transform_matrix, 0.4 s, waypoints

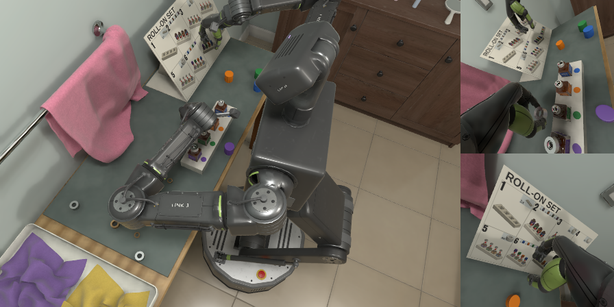R 352 -427 982, 0 0 -100, 91 -42 -1, 33, tips 15 23 124, 23 71 125, 6 71 125, -10 41 66, -21 39 60. L 306 -91 923, 7 4 -100, -48 88 0, 11, tips 16 -28 124, 15 -64 125, 7 -45 63, -10 -43 56, -22 -42 51. Base. Camera 95 491 1836, 7 -49 -87, -97 -25 6
right matrix: 0.423 0.906 -0.004 0.352 0.906 -0.423 0.005 -0.427 0.003 -0.006 -1.000 0.982; gripper: 0.033; thumb: 0.015 0.023 0.124; index: 0.023 0.071 0.125; middle: 0.006 0.071 0.125; ring: -0.010 0.041 0.066; little: -0.021 0.039 0.060
left matrix: -0.875 -0.478 0.073 0.306 -0.476 0.878 0.041 -0.091 -0.084 0.001 -0.996 0.923; gripper: 0.011; thumb: 0.016 -0.028 0.124; index: 0.015 -0.064 0.125; middle: 0.007 -0.045 0.063; ring: -0.010 -0.043 0.056; little: -0.022 -0.042 0.051
base: 0.000 0.000 0.000

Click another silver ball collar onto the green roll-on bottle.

right matrix: 0.423 0.906 -0.003 0.352 0.906 -0.423 0.005 -0.427 0.004 -0.005 -1.000 0.982; index: 0.024 0.070 0.125; middle: 0.006 0.071 0.126; ring: -0.010 0.041 0.065; little: -0.021 0.039 0.059
left matrix: -0.862 -0.502 0.072 0.286 -0.500 0.865 0.045 -0.106 -0.085 0.003 -0.996 0.915; gripper: 0.000; thumb: 0.016 -0.044 0.120; index: 0.018 -0.049 0.120; little: -0.021 -0.042 0.051
